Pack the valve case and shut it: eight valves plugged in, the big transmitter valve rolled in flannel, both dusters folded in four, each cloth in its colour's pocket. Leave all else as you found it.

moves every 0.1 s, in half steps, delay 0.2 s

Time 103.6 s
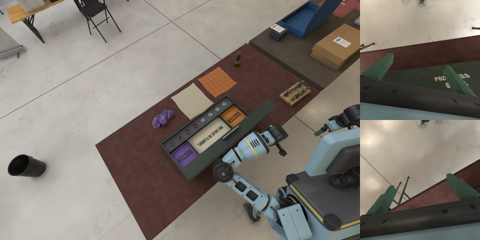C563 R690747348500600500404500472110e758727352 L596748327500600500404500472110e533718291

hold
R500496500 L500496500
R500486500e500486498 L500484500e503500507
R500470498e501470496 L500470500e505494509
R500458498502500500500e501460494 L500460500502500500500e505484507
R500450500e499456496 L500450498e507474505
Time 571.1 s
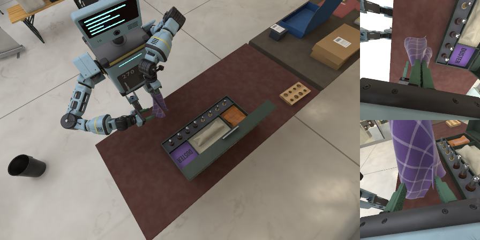C563 R428752395572540556561500421060e311723367 L444713408500600500561500421002e478643475

hold
hold
hold
hold
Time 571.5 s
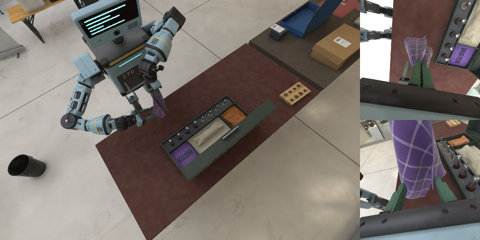C563 R428752395572540556561500421060e311723367 L444713408500600500561500421002e478643475

hold
hold
hold
hold
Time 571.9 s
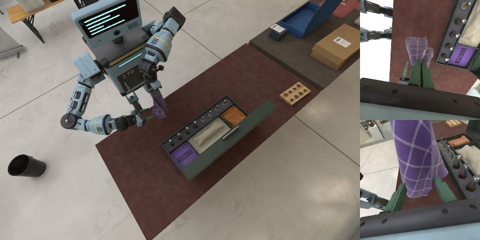C563 R428752395572540556561500421060e311723367 L444713408500600500561500421002e478643475

hold
hold
hold
hold
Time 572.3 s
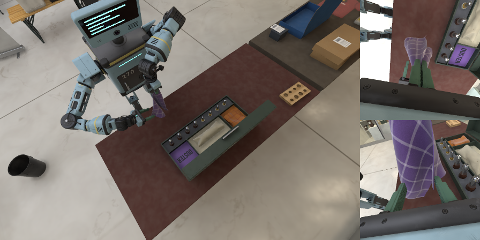C563 R428752395572540556561500421060e311723367 L444713408500600500561500421002e478643475

R505502497
R508502491
R509504483
R512506480
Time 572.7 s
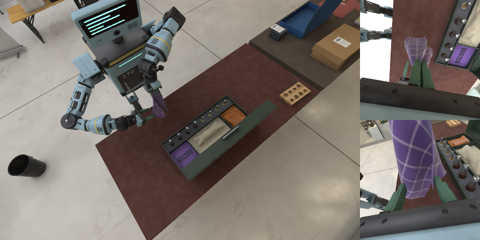C563 R428752395572540556561500421060e311723367 L444713408500600500561500421002e478643475

R514508478
R514506478e517498495
R511504482e513496496
R506502487
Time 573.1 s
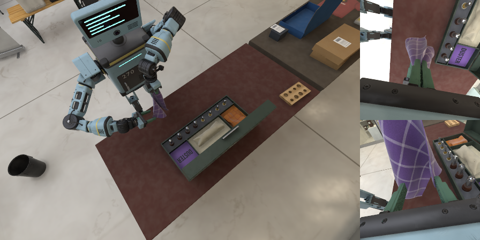C563 R430753391572540556561500421060e314724366 L444713408500600500561500421002e478643475

R503504494
hold
R500500500
hold
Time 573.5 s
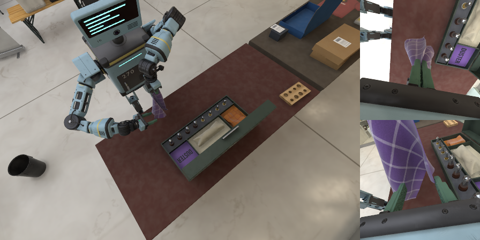C563 R432754388572540556561500421060e316724366 L444713408500600500561500421002e478643475

hold
hold
hold
hold
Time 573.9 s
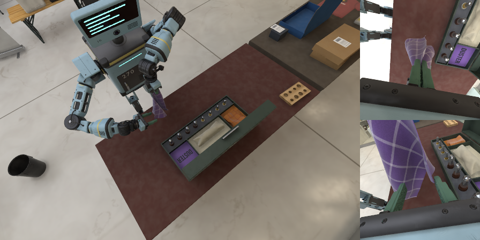C563 R432754388572540556561500421060e316724366 L444713408500600500561500421002e478643475

hold
hold
hold
hold
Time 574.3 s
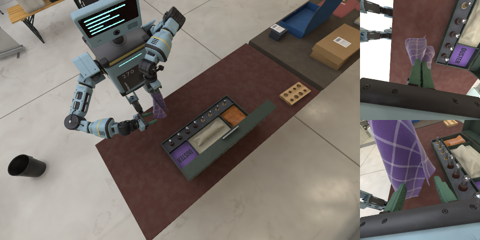C563 R432754388572540556561500421060e316724366 L444713408500600500561500421002e478643475

hold
hold
hold
hold
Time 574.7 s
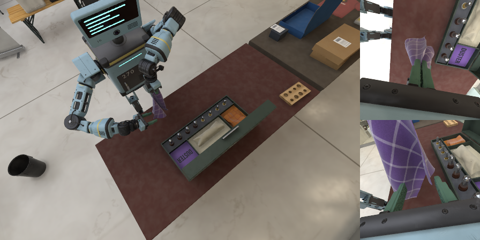C563 R432754388572540556561500421060e316724366 L444713408500600500561500421002e478643475

hold
R502496498
R507492497
R511486498
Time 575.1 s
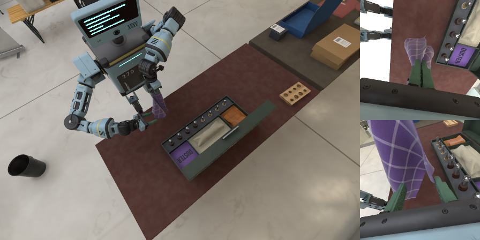C563 R432754388572540556561500421060e316724366 L444713408500600500561500421002e478643475

R511484498
R511484496
R513484494
R511486496
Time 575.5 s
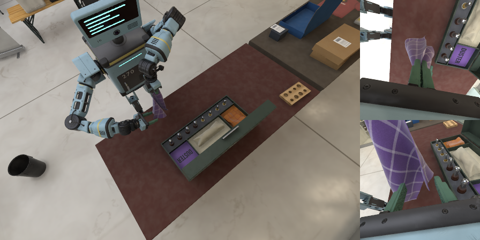C563 R434751387572540556561500421060e318723365 L444713408500600500561500421002e478643475

R507490497
R504494499
R502498500
hold
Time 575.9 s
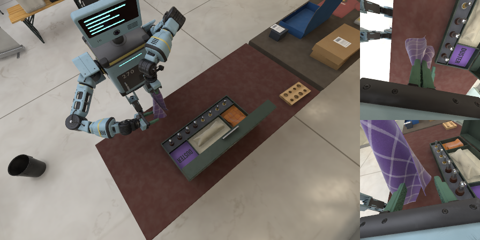C563 R436748386572540556561500421060e320722365 L444713408500600500561500421002e478643475

hold
hold
hold
hold
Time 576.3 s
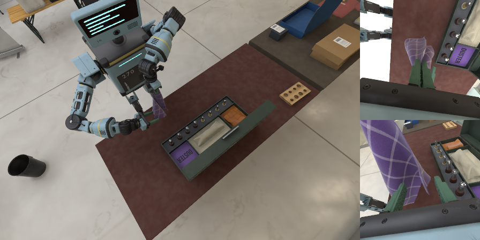C563 R436748387572540556561500421060e320722365 L444713408500600500561500421002e478643475

R500500498500500502485
R503500496500500502470
R503500494
R503500494500500500482
R503500496
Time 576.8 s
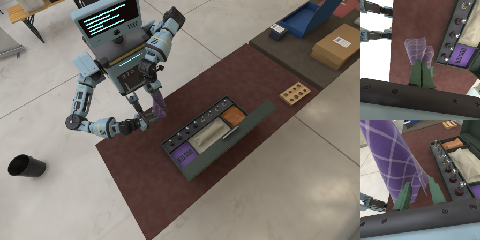C563 R437748386572541556561500421030e320722364 L444713408500600500561500421002e478643475

R505500497500500500491
hold
R503500496500500500492
R502500498
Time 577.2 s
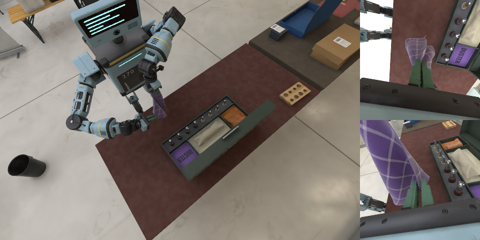C563 R437748385572541556561500421008e321722364 L444713408500600500561500421002e478643475

R502500498
hold
hold
hold
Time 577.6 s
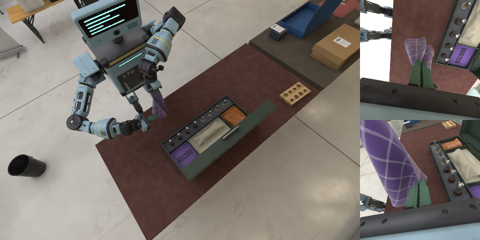C563 R438748385572541556561500421002e322722364 L444713408500600500561500421002e478643475

hold
hold
hold
hold
hold
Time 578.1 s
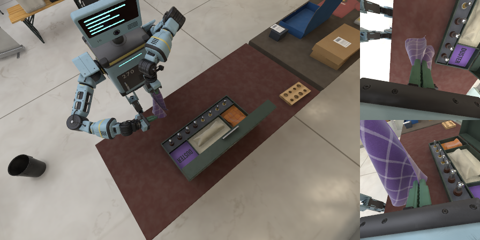C563 R438748385572541556561500421002e322722364 L444713408500600500561500421002e478643475

R494498497498500502500 L500502498
R487496494495500507500 L500506498
R477492490492500511500 L500508500
R471490489489500514500 L500508502
R468492488487500516500 L498508500
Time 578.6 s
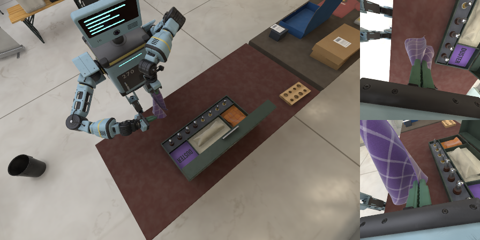C563 R436748384571544555561500421002e321721364 L444714407500600500561500421002e478643475

R468492488487500516500 L498510500
R468490488487500518500 L500514500
R470490489487500518500 L500516500
R470488489485500518500 L500518500
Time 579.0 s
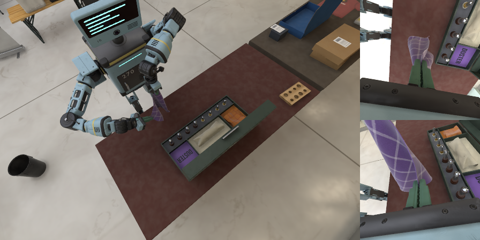C563 R430746381566556551561500421002e317714363 L443716408500600500561500421002e478644474

R469490491484500520500 L500518500
R471488491486500520500 L500516500e500502498
R475488494486500520500 L500514500e494498497
R476488496484498520500 L500514500
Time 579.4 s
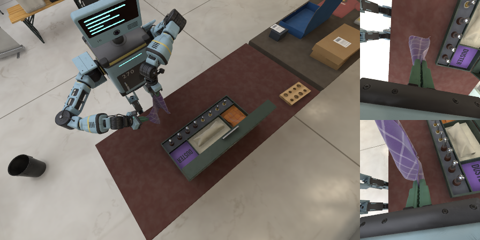C563 R423744379557570544561500421002e315708363 L444719408500600500561500421002e479645474

R478490496484498520500 L500516500
R480488497484500520500 L500516500
R482488499484500520500 L500514500
R482488499486500520500e517468497 L498514500
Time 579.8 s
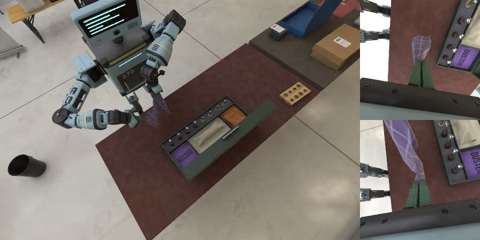C563 R418741378546581536561500421002e316702362 L443723408500600500561500421002e479646473

R482488501486500520500 L498516500
R482488501484500520500 L498516500
R484490501484500520500 L500516500
R484490499484500520500 L500516498
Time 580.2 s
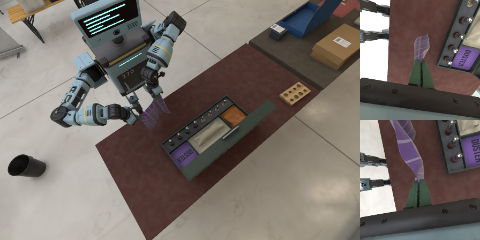C563 R414739378533591526561500421002e318696362 L443726407500600500561499421002e479647472

R484488499484500520500 L498516498
R486488502486500520500 L496514497
R486488502486500520500 L498512498
R486490502484500520500 L500510498
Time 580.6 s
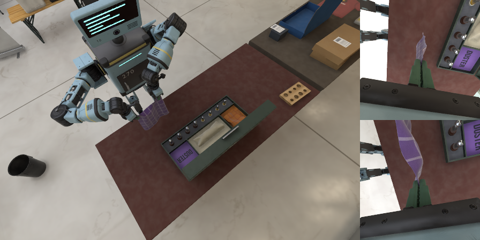C563 R410736377520597515561500421002e323691361 L443730407500600500561500421002e479648470

R487490504484500520500 L498508500
R491490505489500516500 L498506500
R493492503492500511500 L498506500
R496496501495500505500
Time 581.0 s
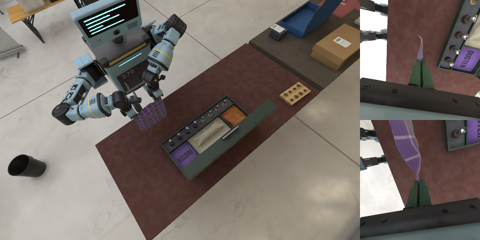C563 R407734378505600504561500421002e329687361 L443732407500600500561500421002e479649469

R498500500
hold
hold
hold
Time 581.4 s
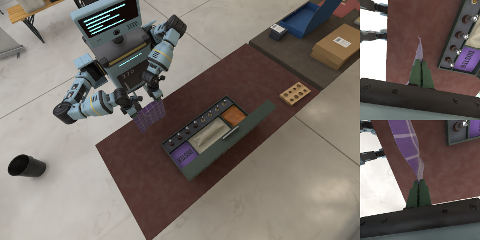C563 R406733378500600500561500421002e331685361 L442733407500600500561500421002e479650469

hold
hold
hold
hold
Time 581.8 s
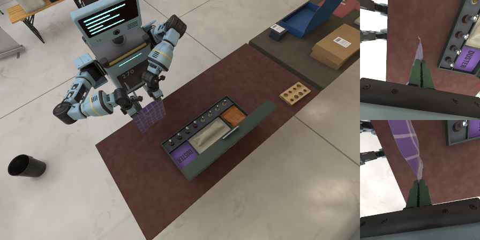C563 R406733378500600500561500421002e331685361 L442733407500600500561500421002e479650469

hold
hold
hold
hold
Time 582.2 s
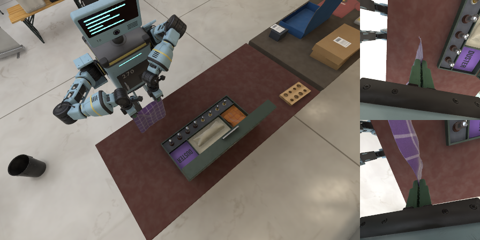C563 R406733378500600500561500421002e331685361 L442733407500600500561500421002e479650469

hold
hold
hold
hold
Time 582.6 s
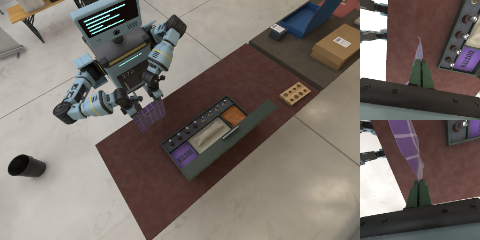C563 R406733378500600500561500421002e331685361 L442733407500600500561500421002e479650469

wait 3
B500497500
B499494500
B498491500
B498488500
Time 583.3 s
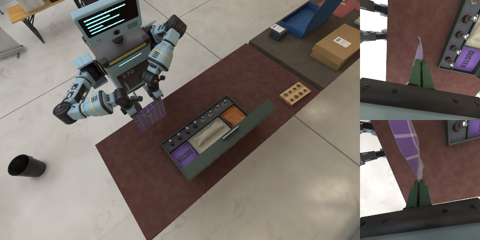C563 R406733378500600500561500421002e331685361 L442733407500600500561500421002e479650469

B498485500
B498483500
B497480500
B497477500
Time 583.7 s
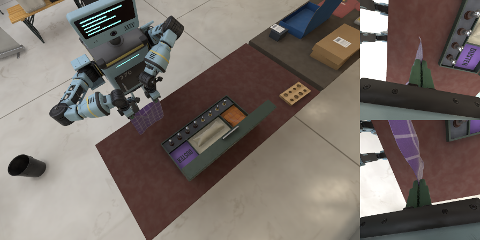C563 R401733376500600500561500421002e326685358 L438733404500600499561500421002e474650466

B496475499
B496473499
B496470500
B496468500
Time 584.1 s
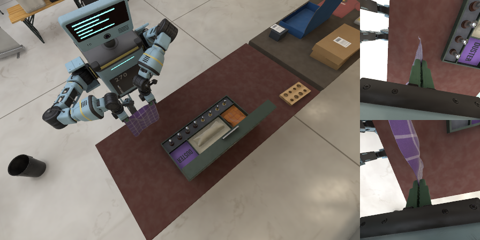C563 R393733371500600500561500421002e318685354 L429733399500600500561500421002e466650461

B495467500
B495465500
B494463500
B494463499
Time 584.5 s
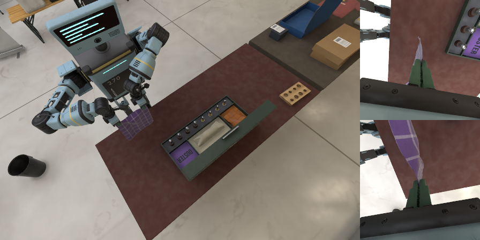C563 R381733364500600500561500421002e306685347 L417733392500600500561500421002e454650455

B494462499
B495461500
B495461500
B494460500
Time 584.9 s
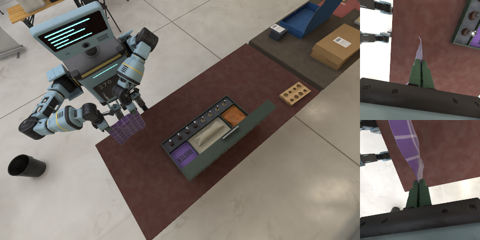C563 R364733355500600500561500421002e288685337 L401733383500600500561500421002e436650444

B494461500
B494461500
B494461499
B495462499
